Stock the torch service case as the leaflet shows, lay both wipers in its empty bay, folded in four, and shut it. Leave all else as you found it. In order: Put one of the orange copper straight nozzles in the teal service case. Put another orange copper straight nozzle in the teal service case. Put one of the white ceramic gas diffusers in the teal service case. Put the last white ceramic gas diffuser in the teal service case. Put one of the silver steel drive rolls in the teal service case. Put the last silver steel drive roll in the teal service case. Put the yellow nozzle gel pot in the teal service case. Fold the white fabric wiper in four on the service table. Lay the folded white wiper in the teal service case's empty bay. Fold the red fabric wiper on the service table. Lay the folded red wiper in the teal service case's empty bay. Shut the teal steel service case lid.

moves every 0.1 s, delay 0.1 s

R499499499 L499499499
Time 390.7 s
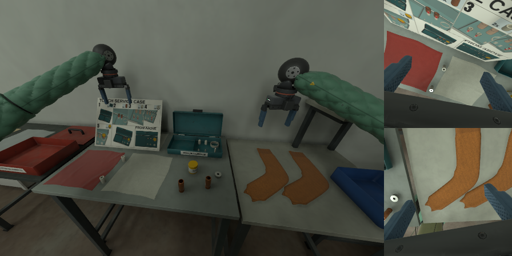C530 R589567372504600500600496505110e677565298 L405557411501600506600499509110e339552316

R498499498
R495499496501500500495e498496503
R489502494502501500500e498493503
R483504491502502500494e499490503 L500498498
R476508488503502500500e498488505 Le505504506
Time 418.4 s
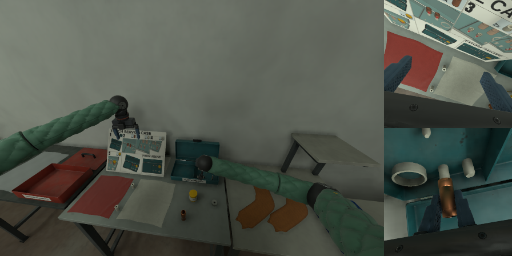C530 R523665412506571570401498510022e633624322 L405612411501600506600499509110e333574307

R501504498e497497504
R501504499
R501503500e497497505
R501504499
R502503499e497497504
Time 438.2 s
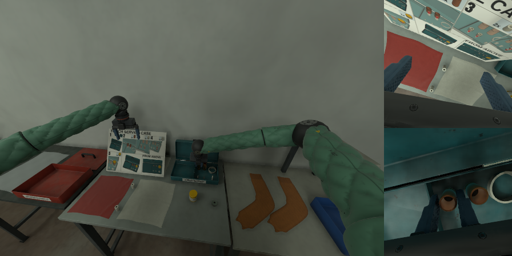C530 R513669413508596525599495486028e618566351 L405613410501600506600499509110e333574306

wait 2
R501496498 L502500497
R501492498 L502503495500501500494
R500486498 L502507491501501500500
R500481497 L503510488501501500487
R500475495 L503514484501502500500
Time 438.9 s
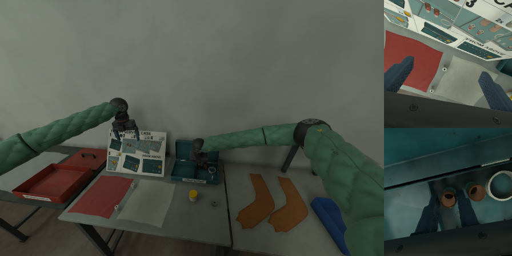C530 R512666413508596525599495486028e618565351 L405615408501600507600499508097e332575305

R500470493500500501505 L504517481501503500493
R499470488 L504519479502503500500
R499472484500499500508 L504519479502503500492
R502477482 L504519479501503500500
R509480484499498500503 L504520480501503500493
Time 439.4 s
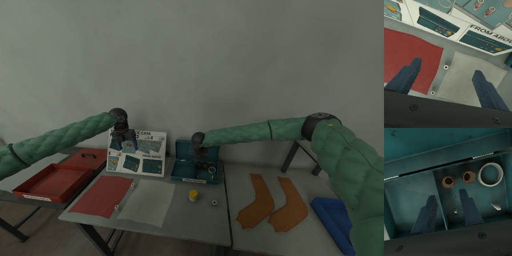C530 R512652408508596526599496487036e622558350 L407626398501600509600499503082e328579298

R521488488499496500500 L504520479502503500500
R529493491499494500503e521496488 L505519479502503500492
R533497493499494500500 L504518479501503500500e496505491
R533498493499494500503 L505519480501503500493
R534499493499493500500 L503519478501503500500
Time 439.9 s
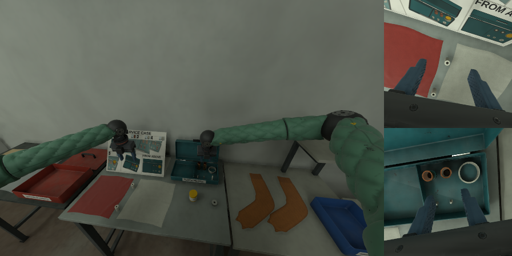C530 R524648402506597525600495495045e633554343 L409637388502599512600499497060e324582291

R533500493499493500500 L502520477501503500493
R533498493499494500500 L501520480502503500500
R533498491499494500505 L502523483502503499495
R532498491499494500500 L503523488
R533498492499494500503 L504525491500501500500
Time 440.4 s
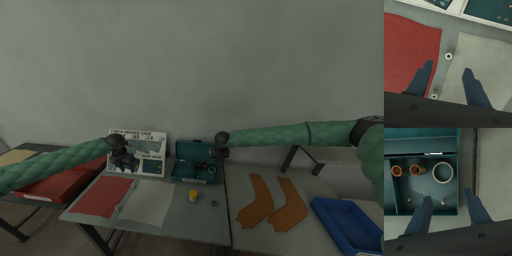C530 R539648399503597524600496506049e648553333 L409648379503599514600498492048e320585283

R533497492499493500500 L504527495
R533497492499493500503e520499480 L503528497500501500497
R532497493499494500500 L502522498e504508505
R532497493499494500500 L500517497
R531496493499494500500 L500509498
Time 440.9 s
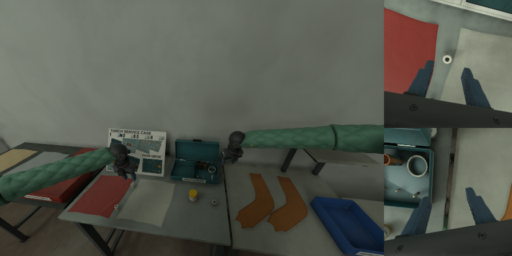C530 R556646396500597522598496518055e661552320 L410661377503599514600498490045e320589282

R531499493499494500504 L501507498
R525498494500495500500
R520499495500496500500 L500499500
R514499496500497500500
R509498497500498500500
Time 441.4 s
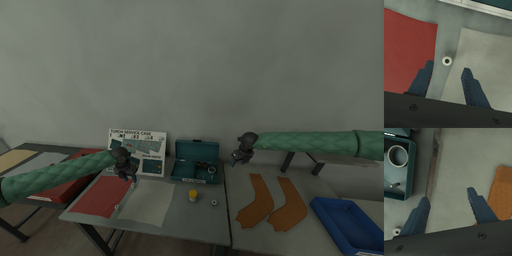C530 R570646393497598522596496528059e670553309 L410665377503599514600498490045e320590282

R504498498
hold
hold
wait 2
R499498499 L500497498
hold
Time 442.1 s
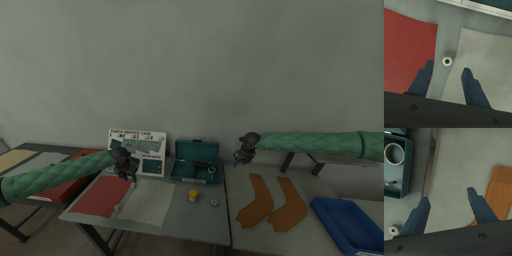C530 R572646392497598521595496530059e671553306 L410665377503599514600498490045e320590282

hold
hold
L501500499
L501503500500500500497
L500506500500500500507
L500509500500500500504
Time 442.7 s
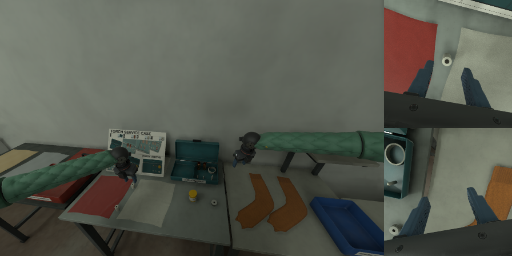C530 R572646392497598521595496530059e671553307 L410666377503599514600498490045e320591282

L500514500
L500517500501500500504
L501517500
L501516500
L501513499500499500500
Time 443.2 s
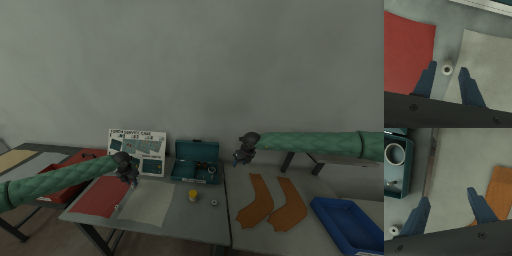C530 R572646392497598521595496530059e671553307 L410673377503599515600498490036e322594282

L500511498
L500507499
L500503499500500500503
L500500499
hold
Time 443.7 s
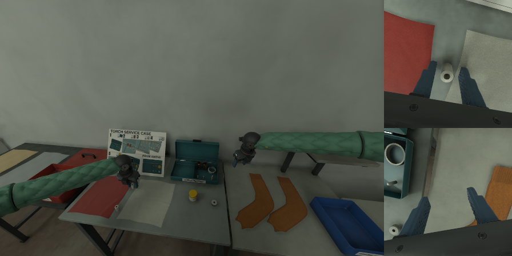C530 R572646392497598521595496530059e671553307 L410679377503599514600498491036e322596283

L500499499500500500497
hold
hold
L500498500
hold
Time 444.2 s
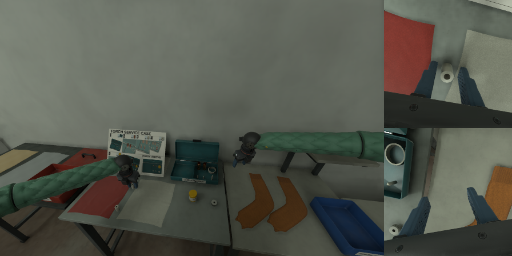C530 R572646392497598521595496530059e671553307 L410679377503599514600498491034e322596283

hold
hold
L500499499501500500466
hold
hold
hold
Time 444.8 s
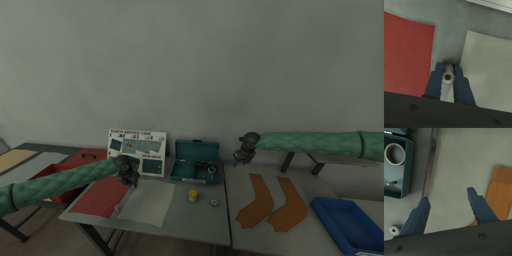C530 R572646392497598521595496530059e671553307 L410679378503599515600498491017e322596283

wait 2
L501496499
L501493499
L500489499
L500485499
L502480499e502493507
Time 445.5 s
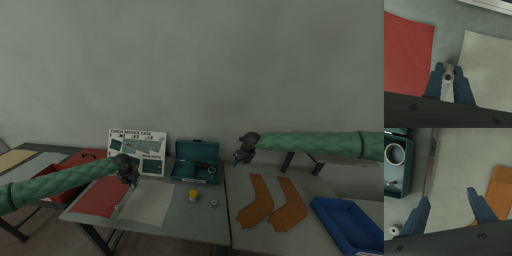C530 R572646392497598521595496530059e671553307 L410677378503599515600498491017e322595283

L503476499499501500500
L505473499
L508473499
L515477500
L523482501
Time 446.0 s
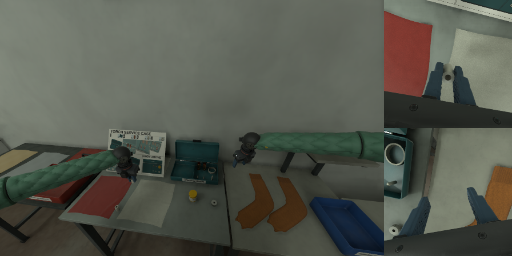C530 R572646392497598521595496530059e671553307 L413664378503599514600498490017e322592284

L530489501
L533494501
L535496501e519509528
L534496500
L534495500
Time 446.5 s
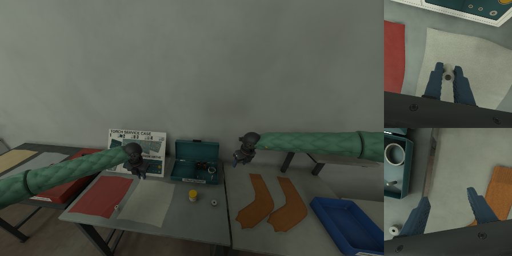C530 R572646392497598521595496530059e671553307 L429660378503599514600498490017e328594294

L535495501
L534496503
L535497504
L535497503e526507528
L535496501
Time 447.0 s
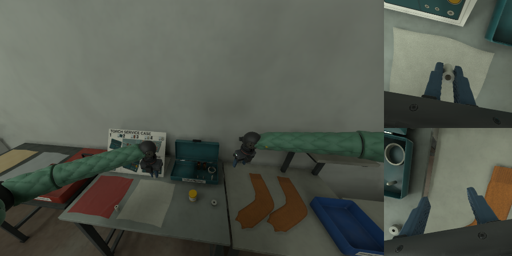C530 R572646392497598521595496530059e671553306 L447659380503599514600498491017e338598306

L535496500501500500500
L535496501
L534496502
L533497504
L532499504
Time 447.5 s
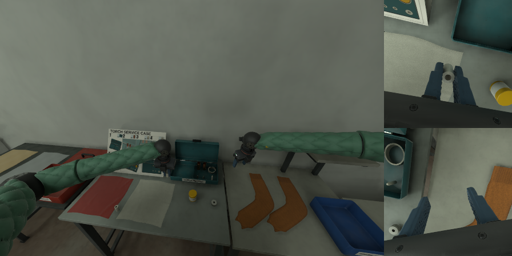C530 R572646392497598521595496530059e671553306 L466657381503599515600499491017e350602318

L533500503e530505522
L534500504
L535500506
L536501507
L535501509
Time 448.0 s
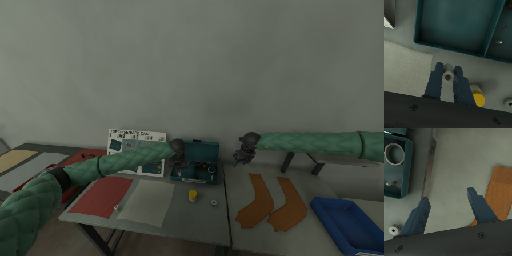C530 R571646392497598521595496530059e671553306 L484658384503599515600499491017e365605328

L534501509
L533500508e534503519
L532500507
L532501507
L531504506
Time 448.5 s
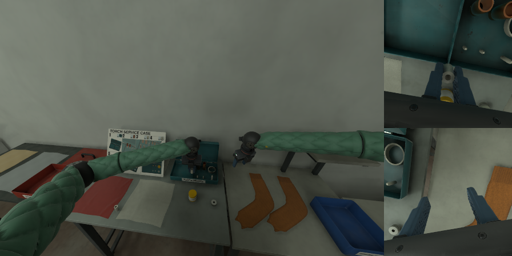C530 R571646392497598521595496530059e670553306 L501659388503599515600499491017e381606337

L529507505
L526508505
L522509505
L516508504
L512505503e518501505
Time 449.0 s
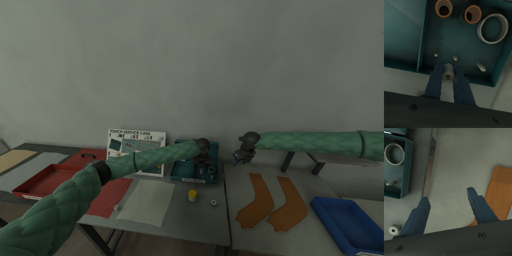C530 R571646392497598521595496530059e670553306 L516664392503599514600499491017e396610342

L508503502
L505501501
hold
hold
hold
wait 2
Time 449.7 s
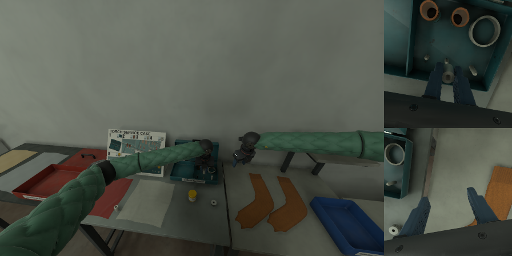C530 R571646392497598521595496530059e670553306 L520666393503599515600498491017e400610343

L498499499
hold
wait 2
L499501498
L499504498
L499507498
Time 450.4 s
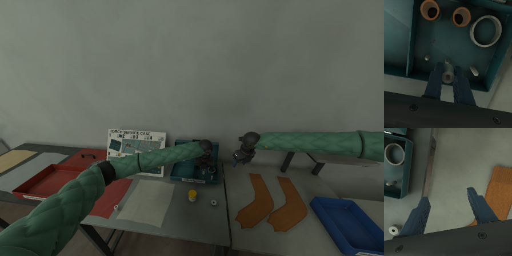C530 R571646392497598521595496530059e670553306 L519667393503599515600499491017e400611343

L499508499
L499508499
L499507499
L499505498
L499503498
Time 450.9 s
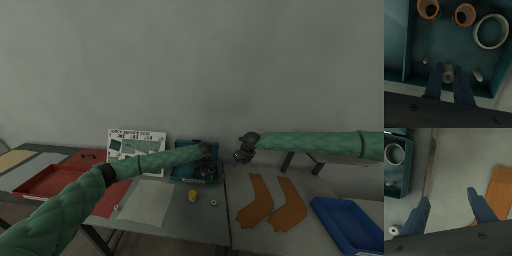C530 R571646392497598521595496530059e670553306 L519671393503599515600499491017e400613342

hold
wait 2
L500499499
L501500499
L501501498
L499501498
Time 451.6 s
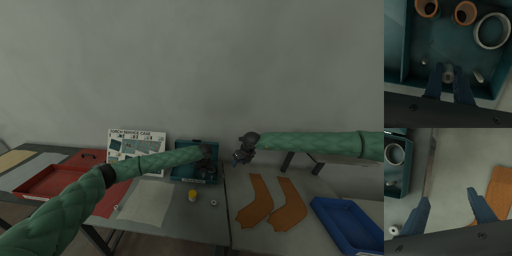C530 R571646392497598521595496530059e670553306 L519672393503599515600498491017e400614342

L498501499
L498502499
L500503499
L500504499
L500504499
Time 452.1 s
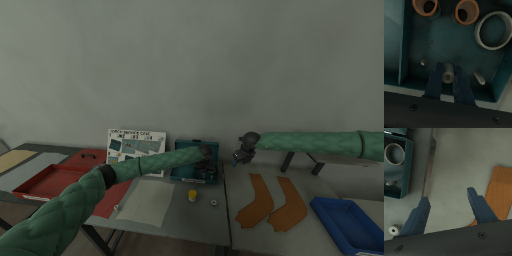C530 R571646392497598521595496530059e670553306 L520674393503599515600498491017e400615341

L499504499
L499503499
L499503499
L499502499
L499502498
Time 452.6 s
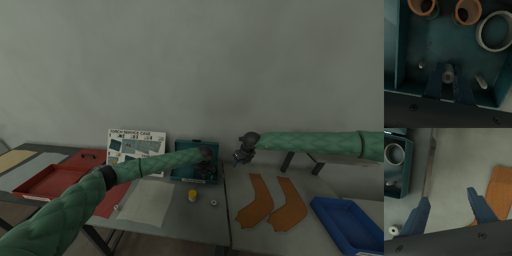C530 R571646392497598521595496530059e670553306 L520677393503599515600499491017e400616341

L499502499
L499503499
L499503499
L499498499
hold
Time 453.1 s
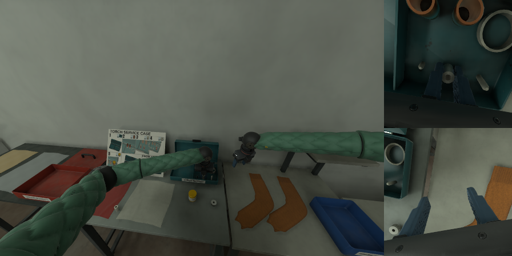C530 R571646392497598521595496530059e670553307 L520678393503599515600498491017e401617341

hold
hold
hold
hold
L499499499500500500514
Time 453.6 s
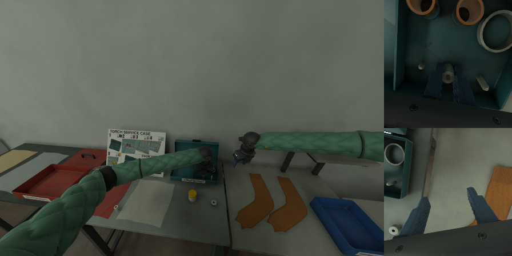C530 R571646392497598521595496530059e670553306 L519678393503599515600499491017e400616341

L499499499500500500511
hold
hold
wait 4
L499496499
L498492499
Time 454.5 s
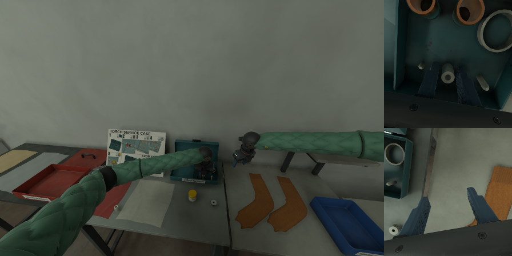C530 R571646392497598521595496530059e670553306 L519678393503599515600499491028e400616341

L498485499
L499479498500500500505
L500472498
L499468498
L493468497
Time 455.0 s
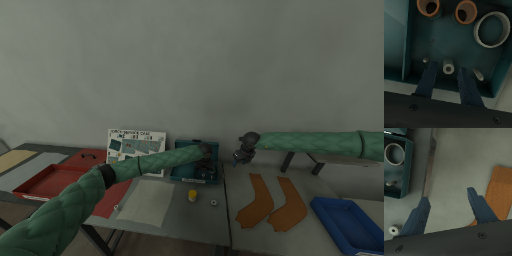C530 R571646392497598521595496530059e670553306 L519670393503599515600499491033e400614342

L485473494e490488502
L475482490
L466491487
L462497485
L460498484
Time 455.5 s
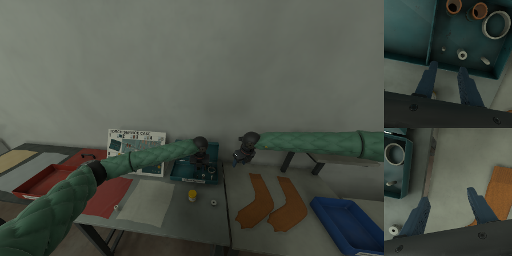C530 R571646392497598521595497530059e670553306 L512659390503599515600499491033e389609340

L460499482e466498484
L459499481499500500504
L459499482
L460499484
L460498484
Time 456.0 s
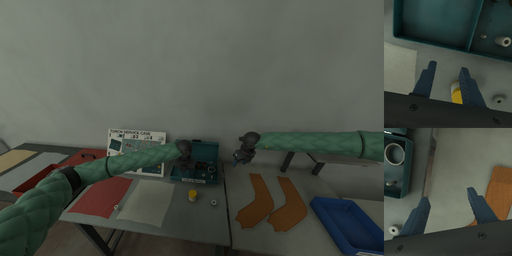C530 R571646392497598521595497530059e670553306 L489658381503599514600498490037e370607330

L461497484e469493479
L462497484
L462497485
L462498484
L462498483
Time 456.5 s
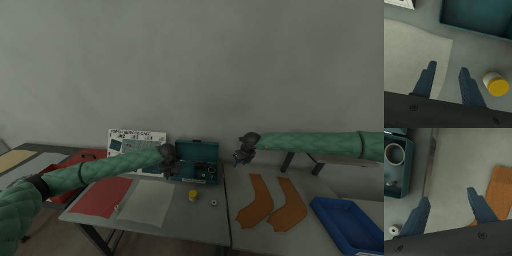C530 R571646392497598521595497530059e671553306 L471658374503599514600498491037e352605318

L460499482
L461500482500500500505e472490473
L460499482
L461499483500500500503
L460498484
